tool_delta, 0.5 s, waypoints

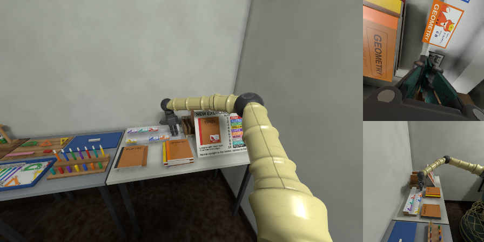R -51 533 813, 19 98 7, -18 -3 98, 0. Base. Head -29 28. Camera 608, 0 47 88, 100 0 0

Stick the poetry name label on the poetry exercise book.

R493500474500506500499 B500500501
